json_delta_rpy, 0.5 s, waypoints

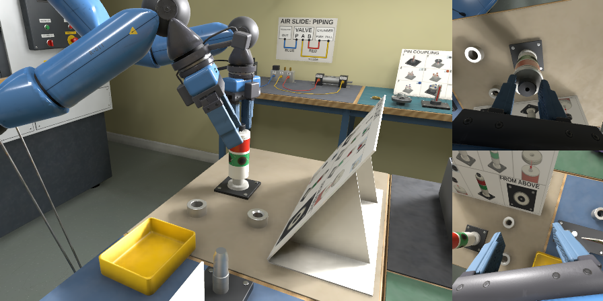R 579 -141 1105, 48 -4 -88, -7 -100 0, 80. L 622 113 1034, 0 0 -100, 75 66 0, 38. Base. Camera 527 -702 1296, 7 92 -38, 100 -7 1

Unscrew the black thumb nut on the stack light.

{"left": {"position": {"x": 0.1, "y": -0.6, "z": -0.1}, "rotation": {"roll": 0.2, "pitch": 0.2, "yaw": -63.2}}, "base": {"forward": 0.1, "left": -0.1, "turn_left": 0.0}}
